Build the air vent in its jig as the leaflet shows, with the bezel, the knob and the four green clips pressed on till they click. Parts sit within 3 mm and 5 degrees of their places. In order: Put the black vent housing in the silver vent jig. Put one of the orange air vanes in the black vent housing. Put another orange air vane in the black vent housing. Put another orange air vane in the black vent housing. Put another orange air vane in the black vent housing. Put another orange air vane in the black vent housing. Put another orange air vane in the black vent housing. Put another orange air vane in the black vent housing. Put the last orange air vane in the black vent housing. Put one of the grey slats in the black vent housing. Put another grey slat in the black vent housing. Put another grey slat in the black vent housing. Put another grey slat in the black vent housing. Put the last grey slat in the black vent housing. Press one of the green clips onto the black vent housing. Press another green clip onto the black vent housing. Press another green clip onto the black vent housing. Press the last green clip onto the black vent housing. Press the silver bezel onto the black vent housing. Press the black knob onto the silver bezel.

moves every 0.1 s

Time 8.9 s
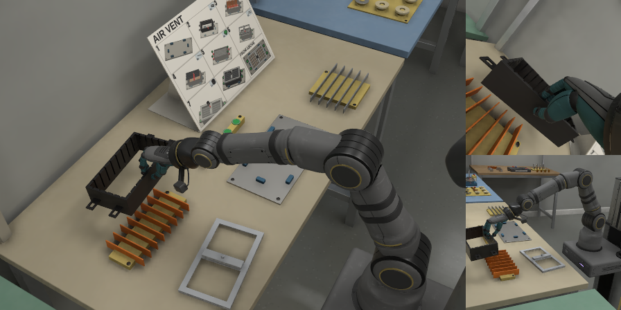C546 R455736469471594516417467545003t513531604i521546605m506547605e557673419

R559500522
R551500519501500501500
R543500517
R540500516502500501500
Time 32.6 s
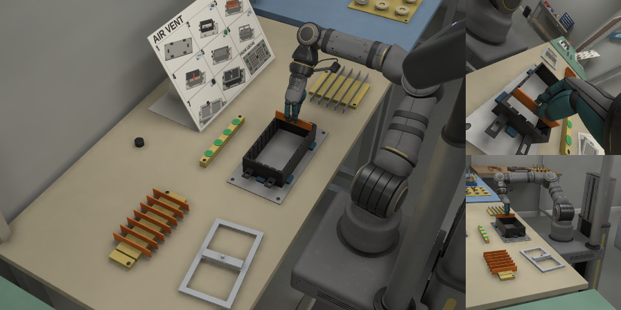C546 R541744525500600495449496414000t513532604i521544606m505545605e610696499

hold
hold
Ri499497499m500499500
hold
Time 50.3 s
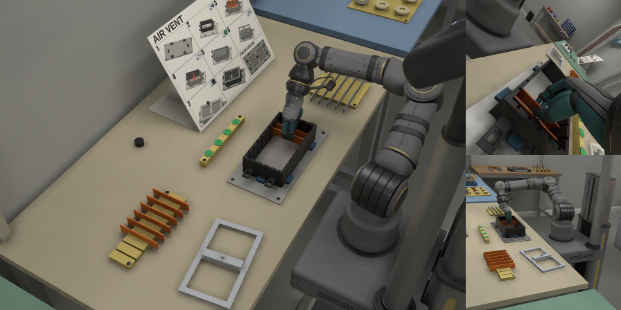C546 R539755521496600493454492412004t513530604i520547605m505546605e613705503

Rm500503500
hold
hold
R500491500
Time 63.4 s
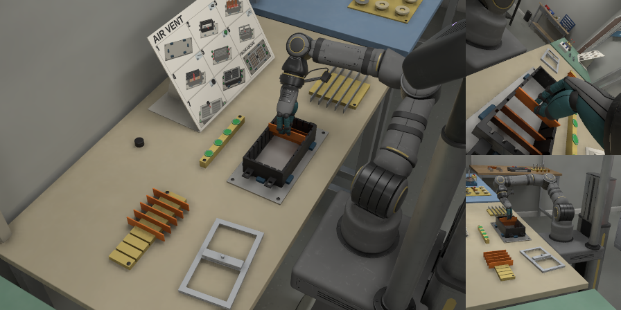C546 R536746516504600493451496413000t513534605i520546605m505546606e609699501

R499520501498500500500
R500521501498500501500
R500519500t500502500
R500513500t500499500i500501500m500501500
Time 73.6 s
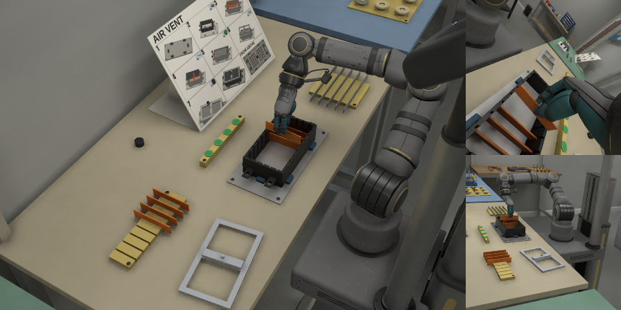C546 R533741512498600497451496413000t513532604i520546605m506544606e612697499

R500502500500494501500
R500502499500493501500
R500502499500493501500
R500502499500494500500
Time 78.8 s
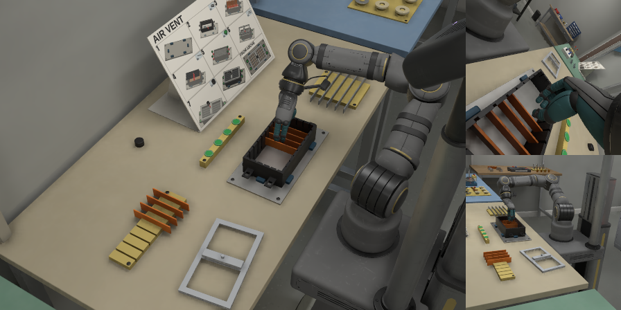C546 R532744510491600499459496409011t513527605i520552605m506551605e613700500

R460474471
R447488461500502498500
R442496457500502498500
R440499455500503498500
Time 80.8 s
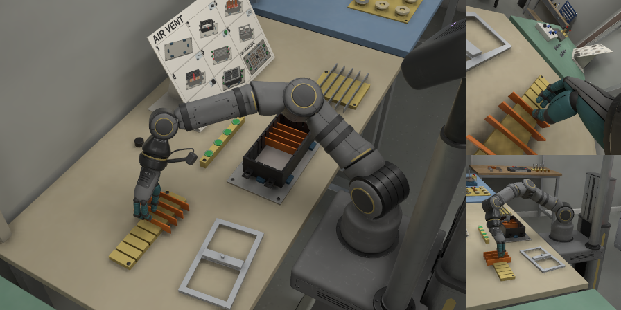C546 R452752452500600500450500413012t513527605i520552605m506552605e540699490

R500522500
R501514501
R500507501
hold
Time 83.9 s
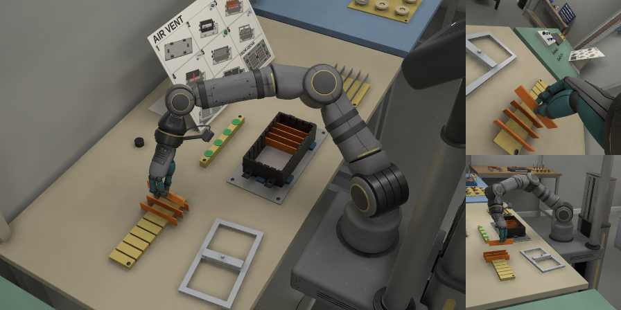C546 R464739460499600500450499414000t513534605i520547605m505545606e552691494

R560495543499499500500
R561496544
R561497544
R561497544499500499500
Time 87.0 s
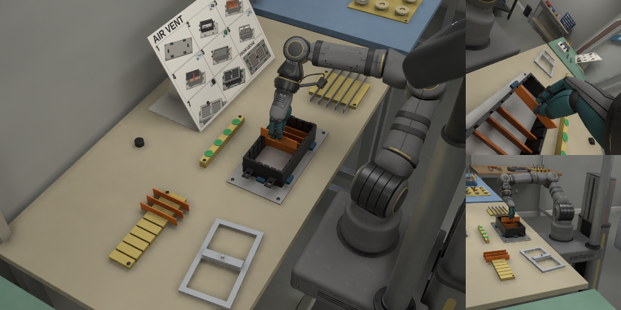C546 R530741507498600497450496413000t513534605i520546605m505545606e611696499

R501501500501496501500
R501501500501494502500
R501502500501494502500
R501502501
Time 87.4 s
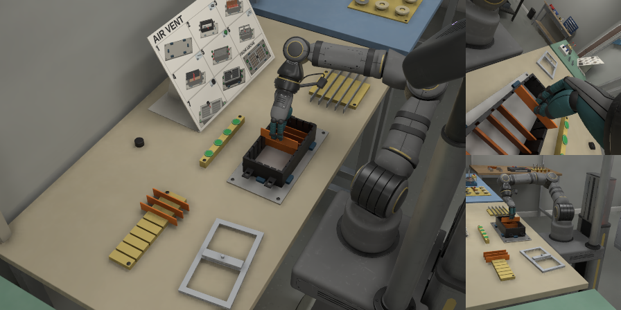C546 R530742507496600498455496411000t513534605i520546605m505545606e611697499

R500502501
R500503500
R499503499
R499504499
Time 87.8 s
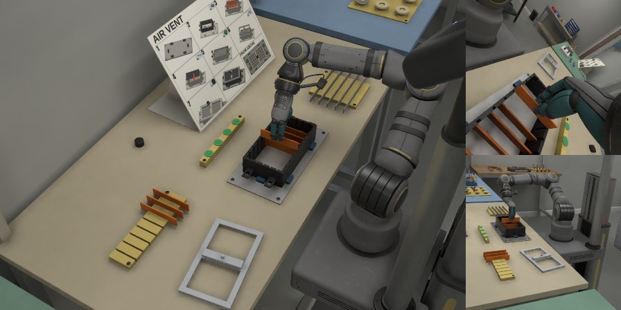C546 R530743507496600498457496410000t513534605i520546605m505545606e611698499

R499503500
R500503501
hold
hold
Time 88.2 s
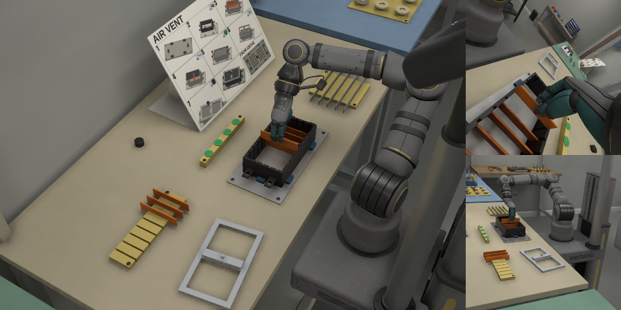C546 R530743507496600498457496410000t513534605i520546605m505545606e611698500

hold
hold
R500503500
R500507500
R500513500
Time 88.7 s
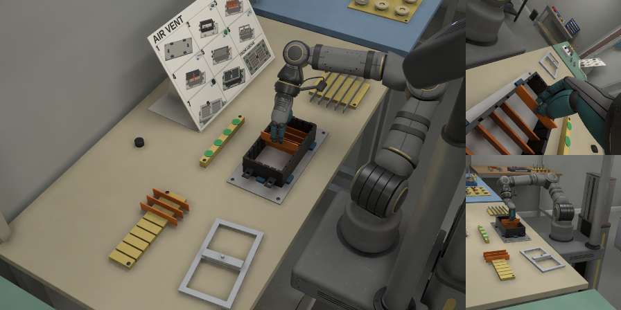C546 R531744507496600498457496410000t513534605i520546605m505545606e612698500

R500517500
R499519500
R499520500
R500518501t499504498m500498499
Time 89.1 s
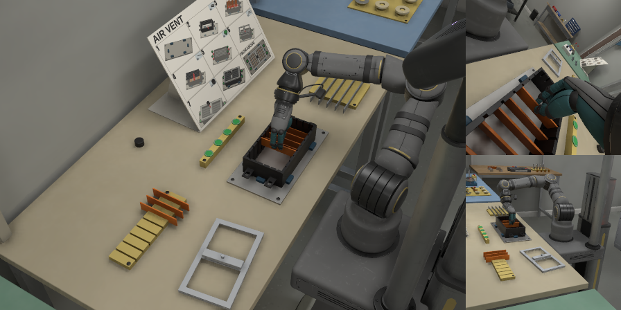C546 R531751507496600498457496410000t513534605i520546605m505545606e612700501

R500515501499500500500t499503499
R500510500t500502500i500499500m500499500
Rt501498500i500502500m500502500
Rt501497500i500503500m500503500
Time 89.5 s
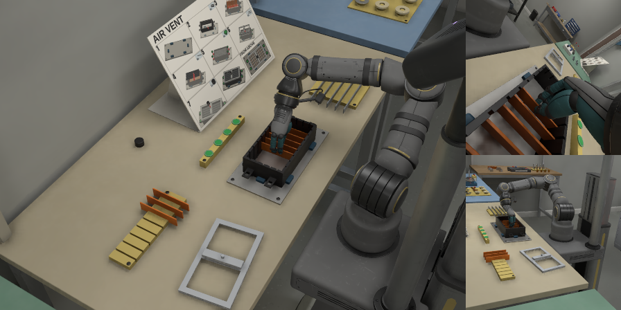C546 R531754507496600497457495410000t512535605i520546605m505545606e612701501

Rt500496500i500503500m500503500
Rt500496500i500503500m500503500
Rt500496500m500503500
Ri500501500
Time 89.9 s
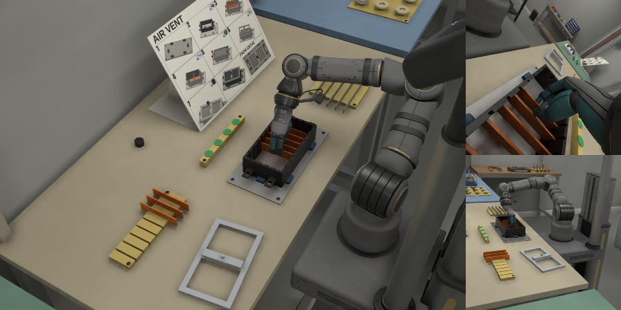C546 R531754507496600497457495410007t512530604i520550605m505549605e612701501

hold
hold
hold
R499491501
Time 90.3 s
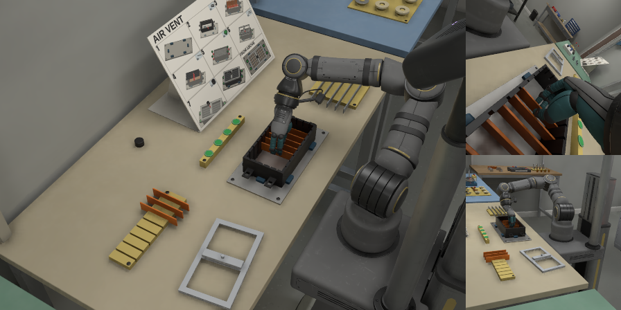C546 R531754507496600497457495410008t512529604i520550605m505550605e612701501

R499481500t500498500i500502500m500502500
R496465498
R490456494500501500500
R474462483
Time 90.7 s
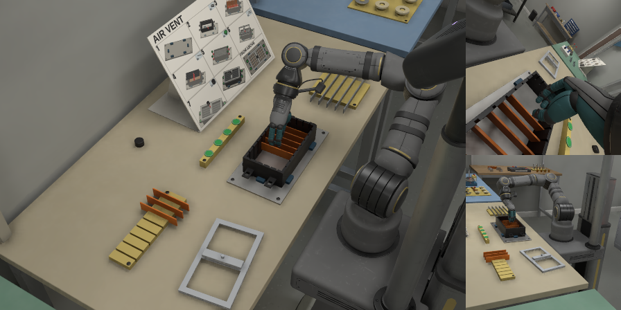C546 R529744506496600497456496410012t512527604i520552605m505551605e611698500

R458475472501501499500
R445489463501501499500
R439496459501502499500
R437500457
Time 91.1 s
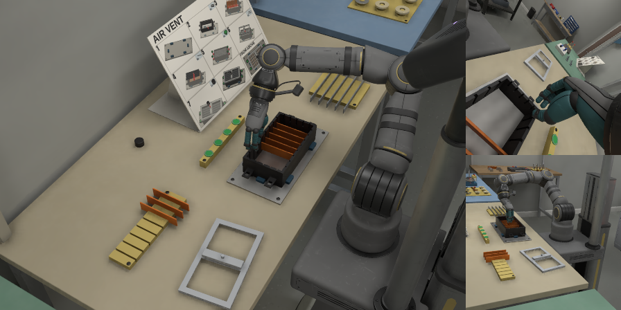C546 R512739495498600498455497411012t512527604i520552605m505552605e600693502

R437501457500502500500
R436502457500502500500
R436501457501502500500
R436501457501502500500
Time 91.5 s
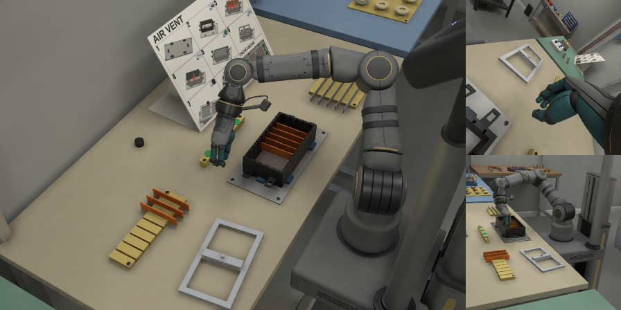C546 R492740482499600499453498412012t512527604i520552605m505552605e583690503

R436501457501502500500
R436501457501503500500
R436502457
R436504457501502500500e437513480
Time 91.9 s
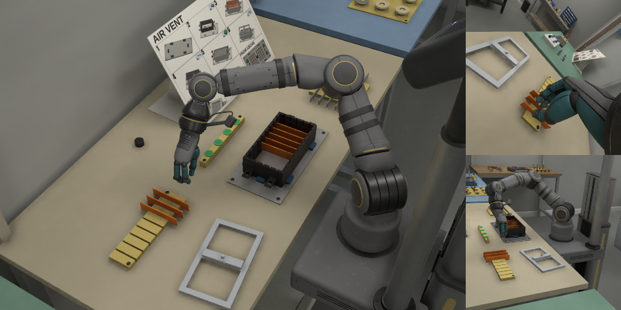C546 R474740470500600499452499412012t512527604i520552605m505552605e563690499

R439508459501502500500
R452520467
R467532477
R482538488
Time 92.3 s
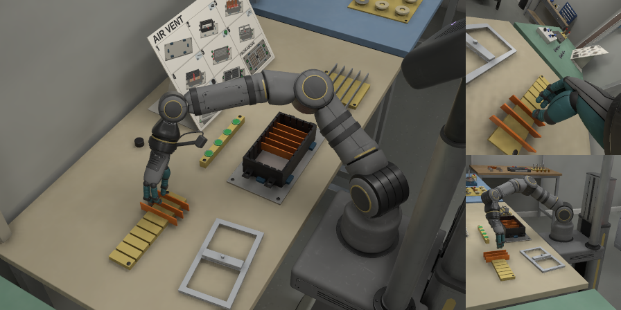C546 R457747459501600500450500413012t512527604i520552605m505552605e546696493

R491536495
R497530499
R499523500
hold
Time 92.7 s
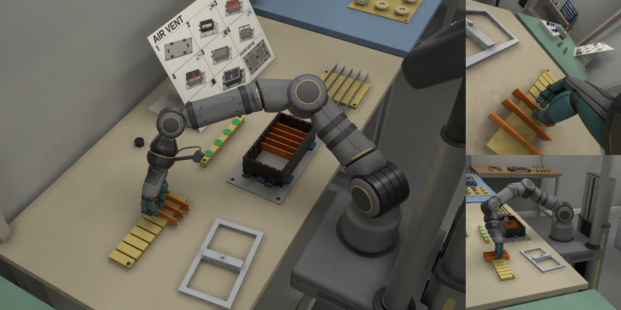C546 R456756458500600500450500413012t512527604i520552605m505552605e543700494

R501507501
hold
R500501501
hold
hold
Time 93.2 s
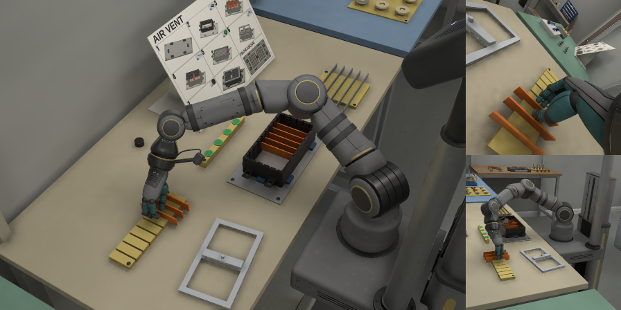C546 R456757458500600500450500413012t512527604i520552605m505552605e543700494

hold
hold
hold
R501499501
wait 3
Rt500503500i500498500m500497500
Rt500505500i500496500m500495500
Rt500505500m500495500
Rt500505500i500496500m500494500
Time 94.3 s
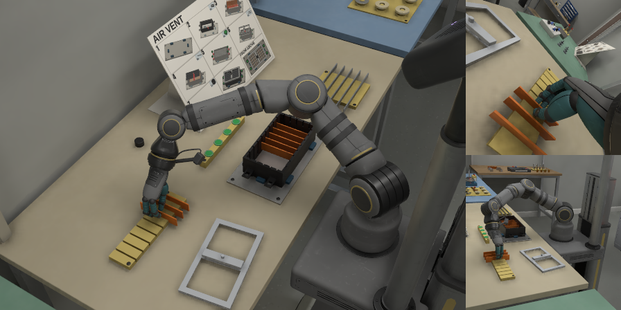C546 R456757458500600500450500413004t512531604i520549605m505547606e543700494

Rt500505500i500496500m500495500
Rt500503500i500496500m500499499
Rt500500499i500495500m500500499
Rt501505498i500499499m500496498
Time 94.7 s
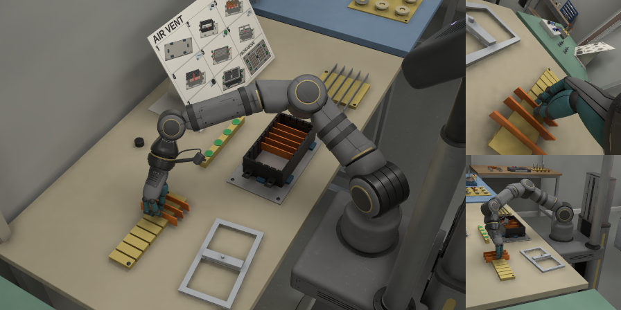C546 R456757458500600500450500413001t512532605i520545606m505546606e543700494

R501498500t501506498
R501492501i499500499
R501483501
R501469501
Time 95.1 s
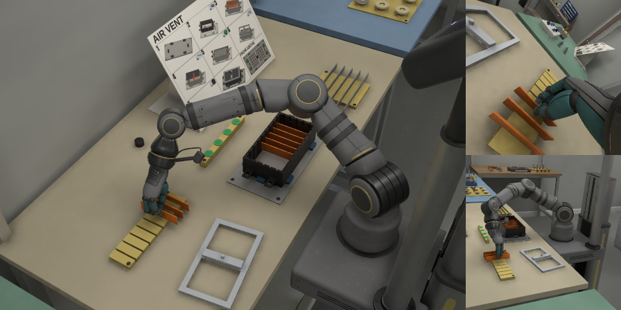C546 R456755458500600500450500413000t513533604i520546605m506545606e543699494

R503458502
R516455510
R531459520e533480509
R546471529499500500500e548481517
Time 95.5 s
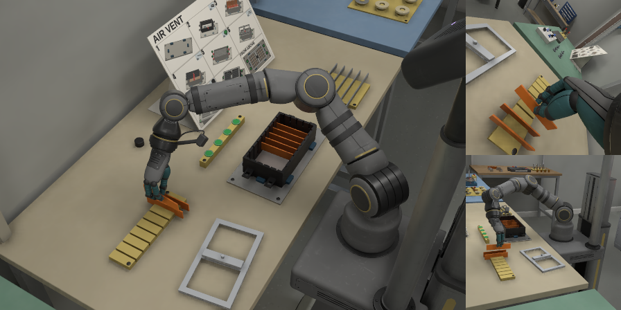C546 R460742461500600500450500413000t513533604i520546605m506545606e548694494

R555482535e557484520
R561491538499500500500
R563494539499500500500
R564496540
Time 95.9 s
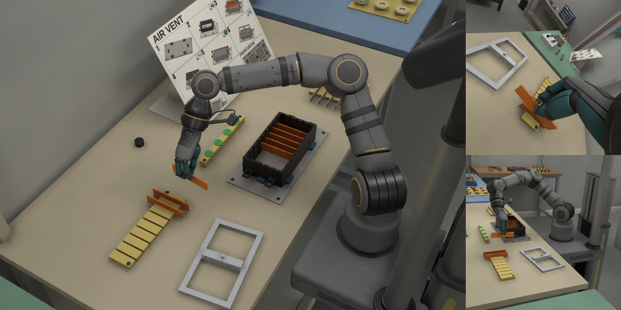C546 R478738472498600500450499414000t513533604i520546605m506545606e567689499

R564496540499500500500
R564497540
R564497540
R564496540498500499500
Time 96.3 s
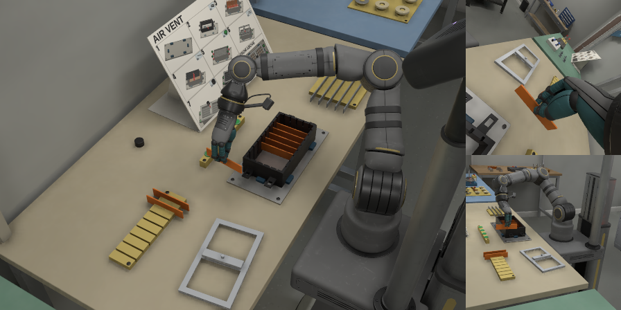C546 R498736484498600499449498414000t513533604i520546605m506545606e587688501

R564496540
R562496540498500500500
R559498538
R549504531
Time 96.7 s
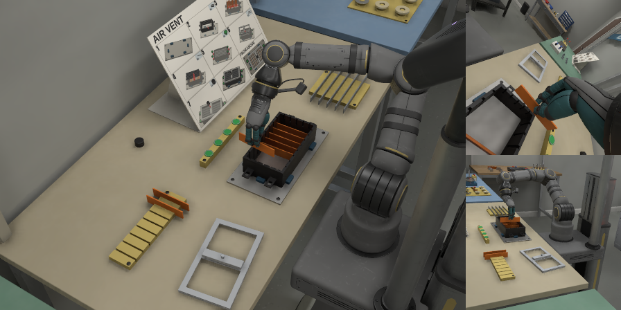C546 R518735496497600497449496414000t513533604i520546605m506545606e604691499

R538511524
R523515515t499505499i500497499m500498499
R512516508
R504512503
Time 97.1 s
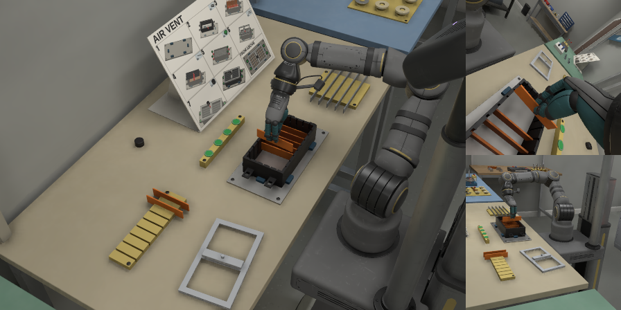C546 R527739502497600497449496414000t512533605i520546605m506545606e611694497

hold
hold
R499502500
hold
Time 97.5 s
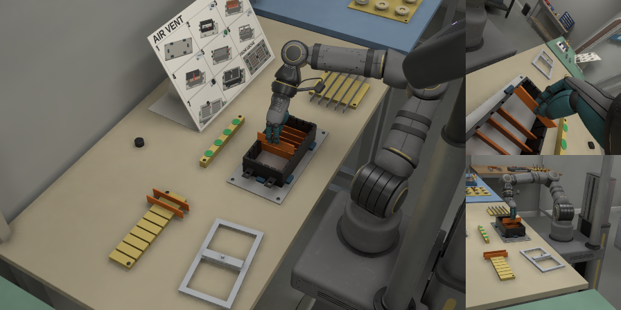C546 R528741502498600497449496414000t512533605i521546605m506545606e611695497

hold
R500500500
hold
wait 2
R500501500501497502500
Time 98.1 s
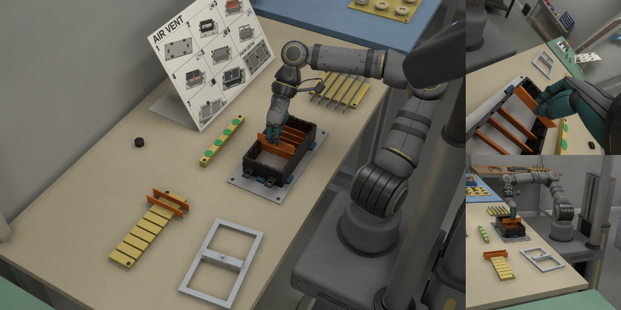C546 R528741502498600497449496414000t512533605i521546605m506545606e611695497

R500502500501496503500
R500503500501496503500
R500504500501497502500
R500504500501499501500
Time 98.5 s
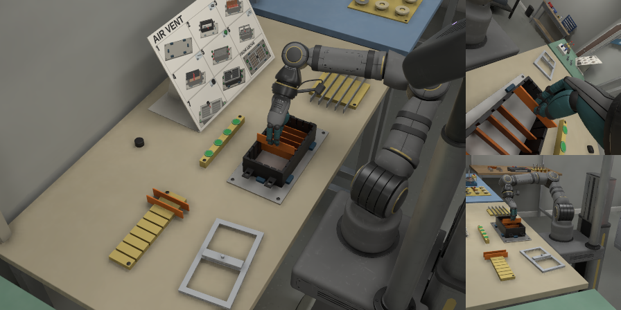C546 R528742502495600498453496412000t512533605i521546605m506545606e612696498

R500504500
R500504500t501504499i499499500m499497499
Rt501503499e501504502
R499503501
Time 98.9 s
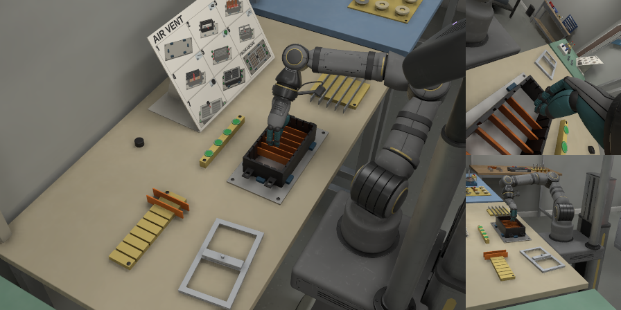C546 R528743502494600499453496412000t512536604i520544605m505543605e612696498

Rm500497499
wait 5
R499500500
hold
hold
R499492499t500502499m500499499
